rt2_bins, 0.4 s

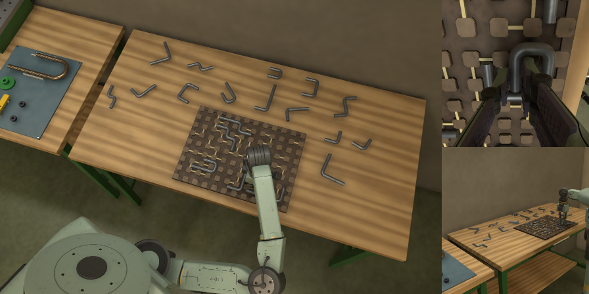R 666 -67 44, 0 0 -100, -94 -35 0, 13. Base. Camera 295 -263 1332, 29 27 -92, 63 -78 -3

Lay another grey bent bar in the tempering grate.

0 128 127 121 128 128 128 255 128 128 128
